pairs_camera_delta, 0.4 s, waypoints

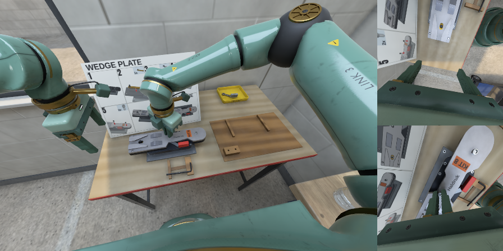R -78 29 483, 0 62 79, 78 49 -38, 8. L -272 27 371, 0 61 79, 18 78 -60, 88. Base. Head -10 52. Camera 480, 0 -62 -79

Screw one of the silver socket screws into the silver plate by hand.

R: position x=+2 y=-1 z=+1 rotation rx=+0.2 ry=+34.6 rz=+43.8 grip=-8 | L: position x=+0 y=+0 z=+0 | base forward=+0 left=+0 turn_left=+0.0 | head pan=+0.1 tilt=-0.1
